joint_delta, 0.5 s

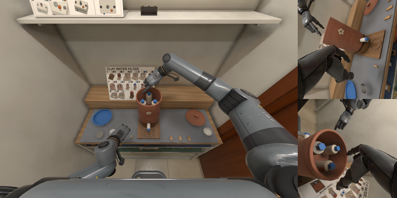R joints 62 36 -52 74 108 -68 -102, 639 0 399, 37 34 -87, -65 76 2, 67, tips 17 -10 123, 29 103 125, 6 44 75, -13 40 67. L joints -17 55 -52 131 -34 -52 40, 365 165 253, 34 30 -89, -81 58 -11, 20, tips 17 -21 124, 26 -72 125, 6 -44 74, -13 -40 66. Torso joints 924. Base. Head 0 50. Camera 127 0 875, 64 0 -77, 0 -100 0

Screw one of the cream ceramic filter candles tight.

R496494503490503498485481t500515501i499487500m500500500r500500500 L500500500500500500500501t500501500i500499500m500500500r500499499 B500500500 E501500
